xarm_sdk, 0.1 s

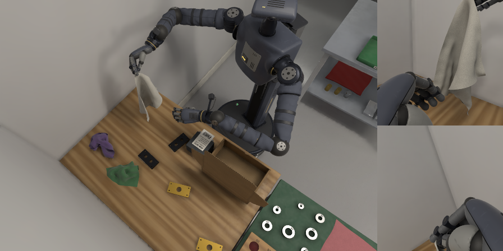R 670 -155 458, 48 73 -49, 87 -46 17, 0, tips 11 51 123, 21 51 126, 1 51 126, -12 47 122, -27 49 110. L 549 6 240, 5 -75 -66, -91 24 -34, 51, tips 15 -14 124, 21 -79 126, 4 -80 125, -13 -80 121, -27 -82 109. Base. Camera 817 621 1386, -20 -40 -89, -85 52 -5
right.set_servo_cartesian([669.6, -154.9, 457.5, 161.1, -58.7, 78.4])
right.set_gripper_position(0)
right.move_thumb(11.0, 51.4, 122.8)
right.move_index(21.4, 50.7, 125.7)
right.move_middle(1.2, 50.6, 126.2)
right.move_ring(-12.5, 47.0, 121.7)
right.move_little(-27.2, 49.3, 109.6)
left.set_servo_cartesian([549.0, 5.9, 240.3, -152.8, -41.8, -123.8])
left.set_gripper_position(447)
left.move_thumb(15.2, -14.0, 124.3)
left.move_index(21.1, -79.4, 125.8)
left.move_middle(3.9, -79.5, 125.4)
left.move_ring(-12.6, -80.1, 121.5)
left.move_little(-27.4, -81.7, 109.0)
base.move(0.0, 0.0, 0.0)

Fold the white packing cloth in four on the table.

right.set_servo_cartesian([670.3, -153.5, 458.5, 161.0, -58.7, 73.9])
right.move_thumb(17.9, 75.5, 110.2)
right.move_index(19.2, 32.0, 116.8)
right.move_middle(4.6, 41.0, 121.4)
right.move_ring(-12.5, 47.3, 121.7)
right.move_little(-27.1, 49.3, 109.6)
left.set_servo_cartesian([549.1, 5.9, 240.3, -152.8, -41.8, -123.8])
left.set_gripper_position(448)
left.move_thumb(15.2, -13.2, 124.1)
left.move_index(21.1, -79.4, 125.9)
left.move_middle(4.2, -79.5, 125.5)
left.move_ring(-12.6, -80.2, 121.4)
left.move_little(-27.3, -81.8, 108.9)
